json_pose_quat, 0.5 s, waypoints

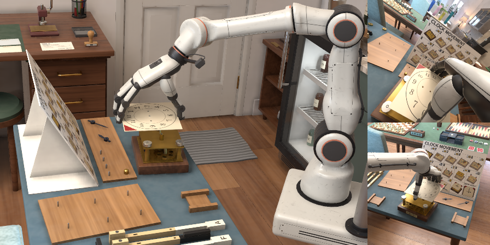R 600 137 136, -1 4 -100, 87 50 1, 136, tips 22 -28 168, 30 158 171, 6 157 174, -18 158 168, -39 146 147. Base. Camera 70 1614 913, 25 -86 -45, -95 -31 7
{"arm": {"position": [0.600, 0.137, 0.136], "rotation": [0.016, -0.501, -0.865, -0.014], "gripper": 0.136, "thumb": [0.022, -0.028, 0.168], "index": [0.030, 0.158, 0.171], "middle": [0.006, 0.157, 0.174], "ring": [-0.018, 0.158, 0.168], "little": [-0.039, 0.146, 0.147]}, "base": [0.000, 0.000, 0.000]}

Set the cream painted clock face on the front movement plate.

{"arm": {"position": [0.599, 0.138, 0.136], "rotation": [0.014, -0.501, -0.865, -0.013], "thumb": [0.020, -0.021, 0.170], "index": [0.030, 0.149, 0.174], "middle": [0.006, 0.149, 0.175], "ring": [-0.018, 0.156, 0.169], "little": [-0.040, 0.148, 0.145]}}
